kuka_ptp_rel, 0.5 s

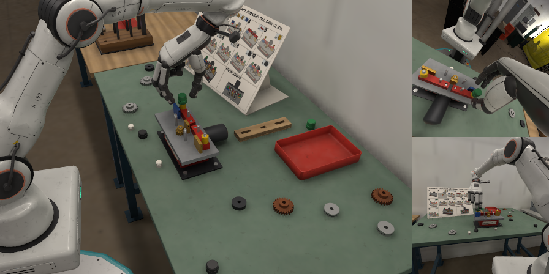R joints -26 34 70 -41 143 149, 500 258 139, 0 1 -100, -100 -4 0, 44, tips 21 34 177, 34 99 178, 9 99 178, -14 57 94, -30 56 84. Torso joints 392. Base. Camera 358 -676 755, 17 75 -64, 98 -22 0

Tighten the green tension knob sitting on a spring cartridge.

PTP_REL {A1 -9.88, A2 -2.35, A3 3.50, A4 -24.32, A5 -0.15, A6 -39.64}
GRIP(44.3)
